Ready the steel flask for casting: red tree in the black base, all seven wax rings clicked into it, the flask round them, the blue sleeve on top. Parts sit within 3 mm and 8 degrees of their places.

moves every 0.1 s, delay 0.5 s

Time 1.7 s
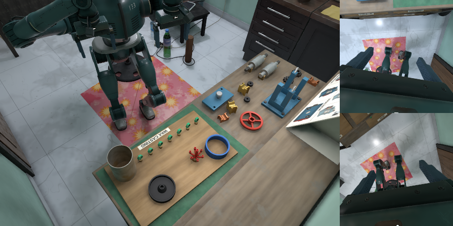C553 R431644435501600500410501457110e364624434 L502637440500600500410500457110e530616501

hold
R500498500 L500498500
R500494500e500494500 L500494500e500494500
R500488500e500487500 L500488500e500487500
R500482500e500482500 L500482500e501482500
R500478500e500479500 L500478500e500479500
R500473500e501476501 L500473500e498476500
R500474501e502476501 L500473500e497476500
R500478500e501479500 L500478500e499478500
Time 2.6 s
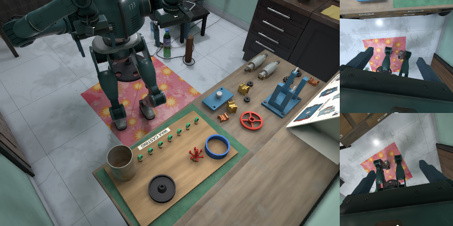C553 R431642435501600501410501457110e364623434 L502635439500600500409500457110e530615501

R500480500e500480500 L500481500e501480500
R500480500e500479500 L500480500e501480500
R500479500e500479500 L500478500e500479500
R500478500e500479500 L500478500e500479500
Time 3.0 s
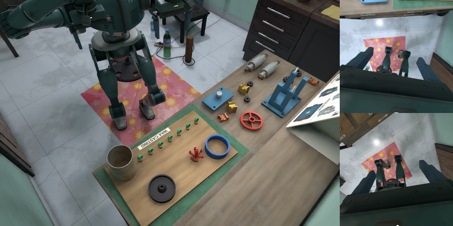C553 R431632435501600501410501457110e364614434 L502625439500600500410500457110e530606501

R500480500e500479500 L500480500e501479500
R500478500e500478500 L500479500e500478500
R500478500e500478500 L500479500e500478500
R500479500e500479500 L500479500e500479500
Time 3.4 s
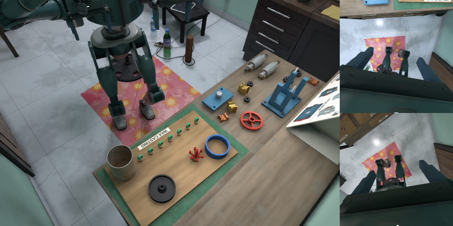C553 R431623435501600501410501457110e364605434 L502616440500600500410500457110e529597501

R500480500e500479500 L500479500e500479500
R500480500e500479500 L500480500e500479500
R500480500e500479500 L500480500e500479500
R500480500e500480500 L500480500e501480500
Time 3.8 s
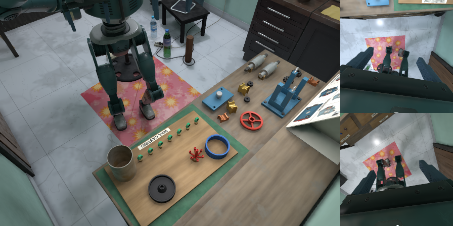C553 R431613435501600501410501457110e364594434 L502606440500600500410500457110e529586501

R500483500e499481499 L500482500e502481500
R500488500e498484499 L500488500e503485500
R500494500 L500494500e502492500
Le500498500
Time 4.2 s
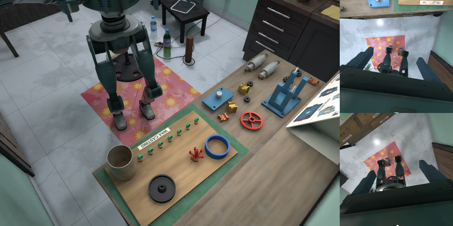C553 R431605435501600501410501457110e364587434 L502598440500600500410500457110e529579501

hold
hold
hold
hold
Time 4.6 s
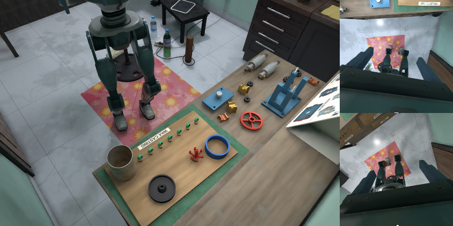C553 R431599435501600500410501457110e364579434 L502592440500600500410500457110e530571501

B503498500
B510494500
B519489500
B527483500
B536478500
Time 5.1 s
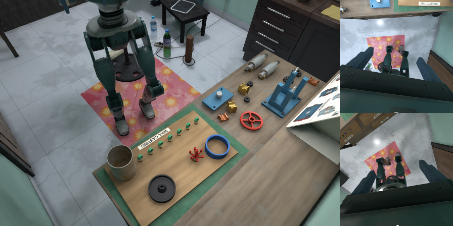C553 R431599435501600500410501457110e364579434 L502592440500600500410500457110e530571501

B543474500
B549470500
B553467500
B557465500
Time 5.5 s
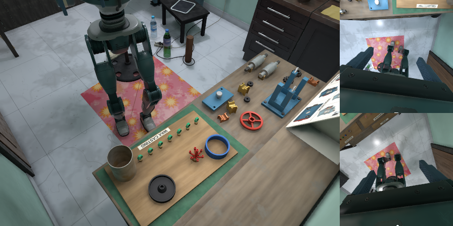C553 R430599427501600500410501457110e363579426 L502592432500600500410500457110e529571493

B559465500
B560464500
B558464500
B556465500
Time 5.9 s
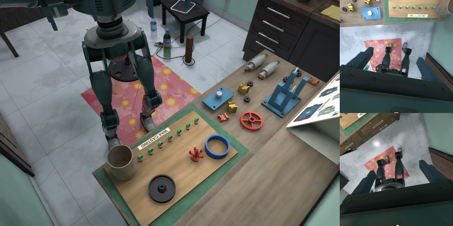C553 R428599407501600500410501457110e361579409 L499592412500600500410500457110e528571477

B553468499
B548471499
B541475500
B534479501
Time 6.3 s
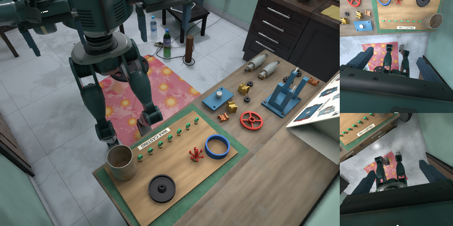C553 R425599374501600501410501457110e357579373 L496592379500600500410500457110e524571441

B526484500
B518489500
B509495500
hold
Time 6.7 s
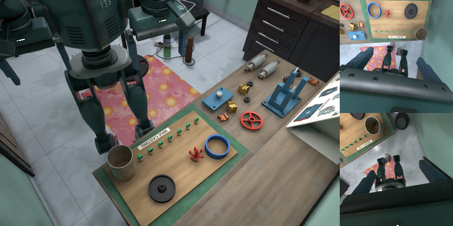C553 R422599350501600501410501457110e354579350 L493592355500600500409500458110e521571416

hold
hold
R500500499
hold
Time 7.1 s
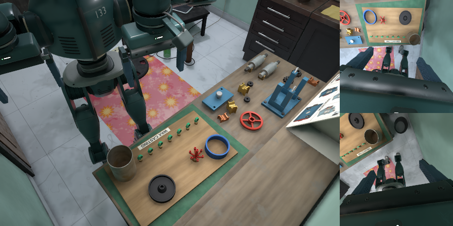C553 R421599341501600501410501457110e353579341 L492592345500600500409500457110e520571408

hold
hold
hold
L499500500500500501500
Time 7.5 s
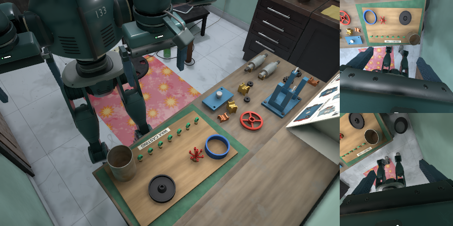C553 R421599341501600500410501457110e354579340 L492592346500600500409500457110e520571407

L496501499500500502500
L492502499499499504500
L488503498499499507500e502501501
L485503498499499509500e503501502
L481503498500498511500e503503502
L477502498500498514500e504504502
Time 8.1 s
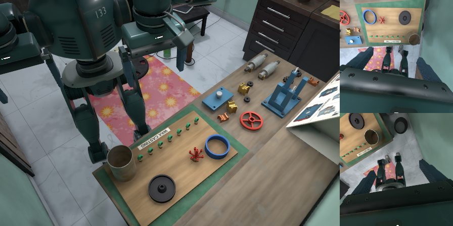C553 R421599341501600500410501457110e354579340 L492592345499600500410499457110e520571407

L474501499500497517500e505503502
L470499499501495519500e506504502
L467497500502494521500e506505502
L465493501504493523500e506505502
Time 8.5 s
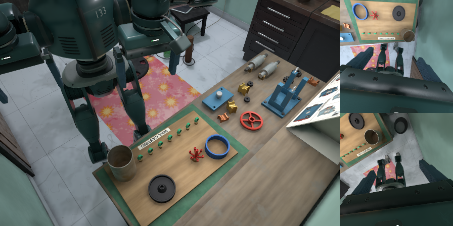C553 R421599341501600500410501457110e354579340 L486593345489599498411489456110e521571407

L463488502506492525500e506506502
L463483502507491527500e507506502
L464478501510489529500e508507503
L466472501513488531500e508507503
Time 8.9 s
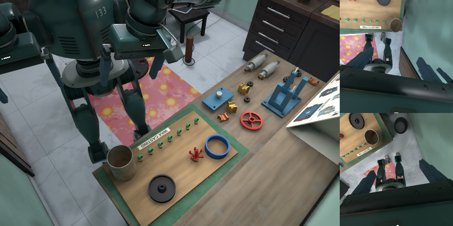C553 R421599341501600500410501457110e354579340 L473593344461592498421465450110e523573408

L470466499516487532500e508508504
L475462496519486533500e508508504
L482459493523485535500e509509504
L489457489527485536500e510509505
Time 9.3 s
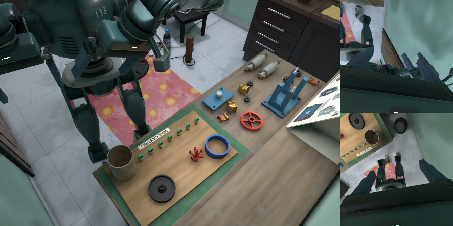C553 R421599341501600500410501457110e354579340 L459588345433574499442447438110e525575409

L498456483531485536500e509509505
L507458477534485536500e509509505
L516465471537485536500e509510505
L523473466540486536500e509510505
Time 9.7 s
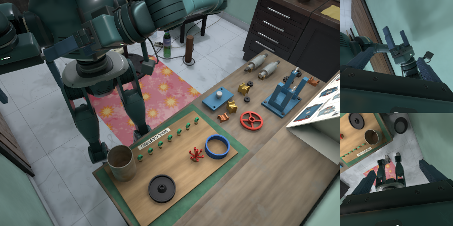C553 R421599341501600501410501457110e354579340 L447573344407537496483447417110e528578410

L529482461543487537500e508509505
L532493459546489537500e506507504
L532506456550491537500e504505503
L529517457552493537500e502502501
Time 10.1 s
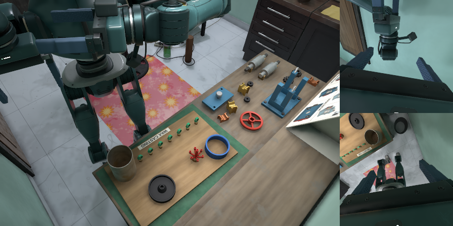C553 R421599341501600500410501457110e354579340 L447556336402490480521491403110e532581412

L526528458554493538500
L523540463555492538500
L522553468556491537500
L522563476553488532500e497495499
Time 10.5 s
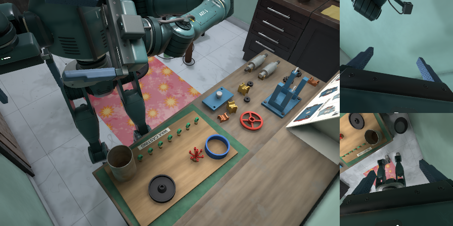C553 R421599341501600501410501457110e354579340 L459550320422466448522563426110e535584414

L523568486550486525500e499502498
L523569496544486517500e501506498
L525567504539486508500e501504499
L526564512535488501500e501504499
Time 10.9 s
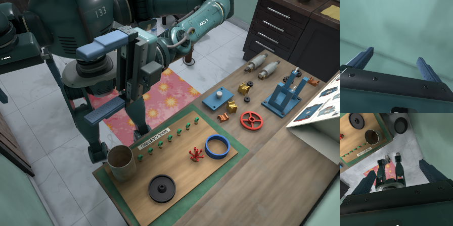C553 R421599341501600500410501457110e354578340 L470563304445483418477597495110e535585414

L528561518532491495500e502505500
L530556523528495490500e503507500
L532552527525498487500e504508501
L532547530523501486500e505509503
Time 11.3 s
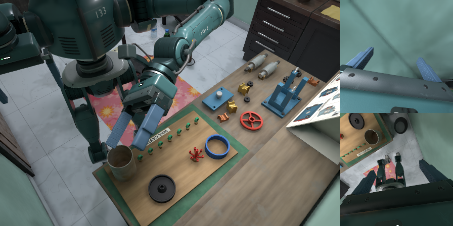C553 R421599341501600501410501457110e354579340 L481594299464533413441565549110e535585414

L532542531522503485500e504509502
L531536533521505486500e504508502
L529531534521506488500e504508502
L526527533519506490500e504509502
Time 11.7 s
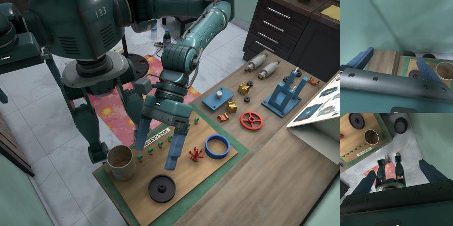C553 R421599341501600500410501457110e354579340 L491616307475566429441548565110e536587414

L522523532518506491500e503507502
L519519530517506493500e502506501
L517514528515506494500e502505501
L515511525513505496500e502505501
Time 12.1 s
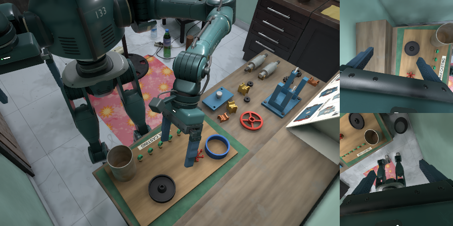C553 R421599341501600500410501457110e354579340 L506635322489590458455533583110e538592416

L513509522512505497500e502505502
L510507518510504497500
L507505514508503498500
L505503511506502499500
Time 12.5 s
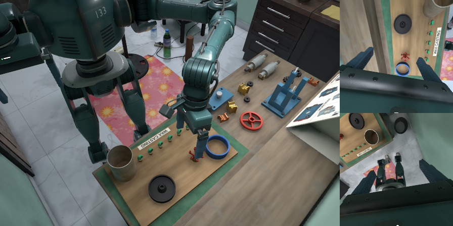C553 R421599341501600501410501457110e354579340 L514643335496598482466516593110e540595417

L504502508504502499500
hold
hold
L500500500
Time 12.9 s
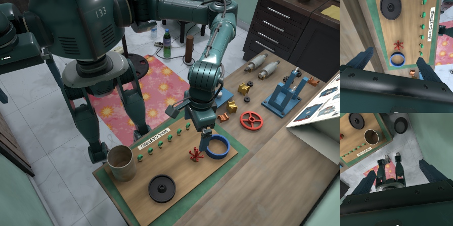C553 R421599341501600501410501457110e354579340 L518646343499600496472503596110e541596417

hold
hold
R500500505 L501506500500500500460
R499500511e496493504 L502513500500500500460
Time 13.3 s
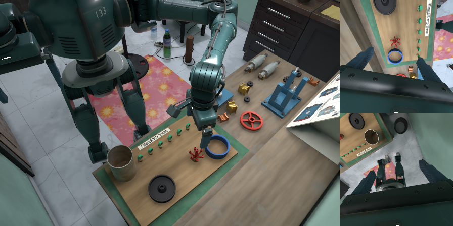C553 R421599341501600500410501457110e354579340 L519647345500600500473500596110e541596418

R499500516e494488507 L503521501500500500460
R500500520e494486509 L504525501500500500460
R500500523e494485510 L504528501500500500460
R500500525e494484511 L504528500500500500460
R500500526e495484511 L504527501500500500460
R500500527e498487509 L504527501500500500460
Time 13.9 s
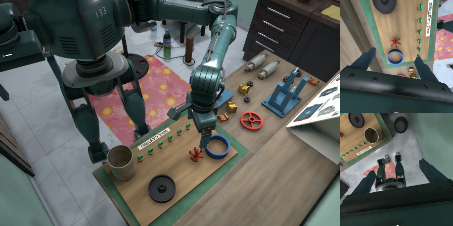C553 R421599344501600500410501457110e353578341 L520650345500600500473500596094e541598418

R500500528e500490506 L504528501
R499500528e501492505 L504528500
R499500527 L503528500
R500500526 L501528500
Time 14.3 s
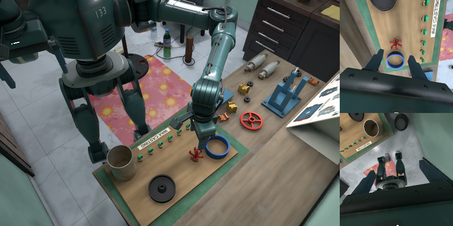C553 R421599355501600500410501457110e350570346 L522663345500600500474500596053e542604418

R500499523 L500525500
R500499521 L501522501
R500500518 L500516500
R500500514 L500509500
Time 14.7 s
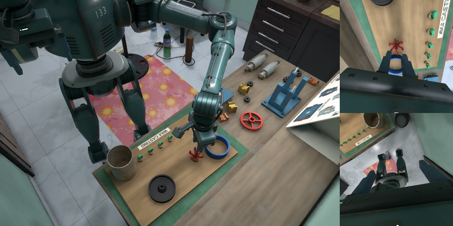C553 R420599365501600500410501457110e350566348 L523674346500600500473500596023e542607418

R499500508 L500504500
hold
hold
hold
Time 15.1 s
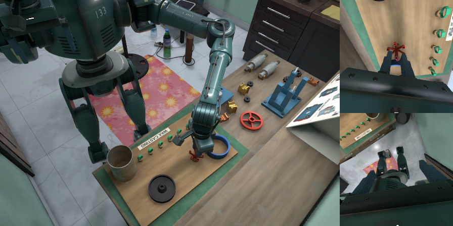C553 R420599375501600500410501457110e351564349 L523684346500600500473500596022e542613417

L500500500500500500484
hold
hold
hold
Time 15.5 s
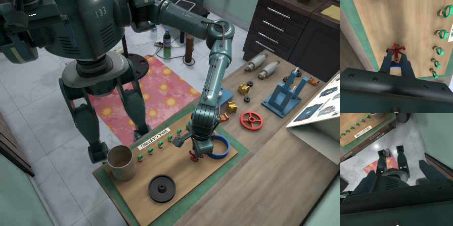C553 R420599378501600500410501457110e352562350 L523686346500600500474500596022e542614417

hold
hold
hold
hold
L500492500
